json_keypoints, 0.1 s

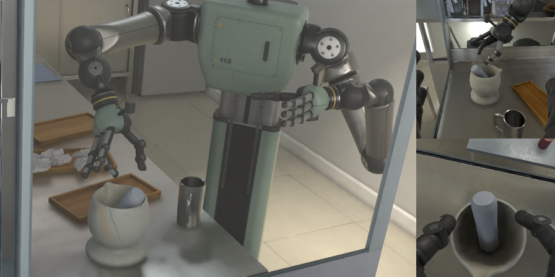R 735 -130 227, 35 54 -77, 87 -48 7, 62, tips 0 -41 145, 23 101 131, 0 39 146, -23 101 131. L 509 146 363, 62 -78 -7, -79 -61 -7, 126, tips 0 76 145, 23 -74 147, 0 -74 147, -23 -74 147. Camera 2089 330 915, -90 -19 -39, -25 96 12
{"right": {"points": [692.4, -194.4, 319.3, 698.8, -110.3, 224.5, 770.9, -149.9, 230.1], "thumb": [0.0, -41.4, 144.8], "index": [23.0, 100.9, 130.7], "middle": [0.0, 38.8, 146.4], "ring": [-23.0, 100.9, 130.7]}, "left": {"points": [435.2, 240.1, 371.7, 451.7, 101.3, 358.1, 566.7, 190.9, 368.2], "thumb": [0.0, 75.8, 144.9], "index": [23.0, -74.1, 146.5], "middle": [0.0, -74.1, 146.5], "ring": [-23.0, -74.1, 146.5]}}

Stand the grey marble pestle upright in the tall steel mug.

{"right": {"points": [695.6, -185.5, 304.4, 702.1, -101.6, 209.6, 774.0, -141.0, 215.2], "thumb": [0.0, -41.0, 144.8], "index": [23.0, 102.9, 128.8], "ring": [-23.0, 102.9, 128.8]}, "left": {"points": [435.1, 240.1, 371.7, 451.6, 101.3, 358.1, 566.6, 190.8, 368.3]}}
